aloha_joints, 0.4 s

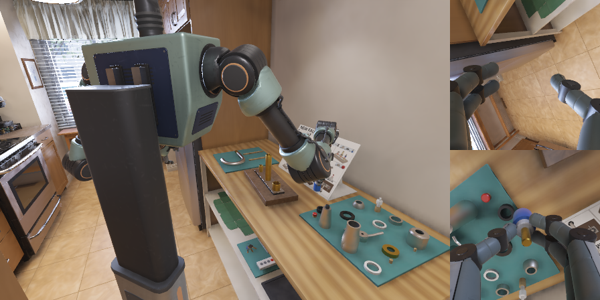R joints 14 30 83 31 -96 -20, 490 -429 1004, 2 2 -100, 96 29 3, 14, tips 0 -18 145, 12 13 147, -12 13 147. L joints -22 19 121 1 -56 22, 459 326 1033, 69 13 -72, -71 -8 -70, 60, tips 0 39 145, 12 -38 147, -12 -38 146. Torso joints 933. Base. Camera -434 -426 1498, 84 40 -37, 42 -91 -5
[-0.390, 0.327, 2.108, 0.011, -0.970, 0.375, 0.48, 0.000, 0.039, 0.145, 0.012, -0.038, 0.147, -0.012, -0.038, 0.146, 0.250, 0.525, 1.441, 0.537, -1.684, -0.352, 0.11, 0.000, -0.018, 0.145, 0.012, 0.013, 0.147, -0.012, 0.013, 0.147, 0.933, 0.000, 0.000, 0.000]

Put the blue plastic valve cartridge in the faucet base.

[-0.390, 0.329, 2.108, 0.012, -0.970, 0.376, 0.48, 0.000, 0.039, 0.145, 0.012, -0.038, 0.147, -0.012, -0.038, 0.146, 0.256, 0.352, 1.530, 0.390, -1.746, -0.384, 0.00, 0.000, -0.008, 0.142, 0.012, 0.002, 0.143, -0.012, 0.004, 0.143, 0.933, 0.000, 0.000, 0.000]
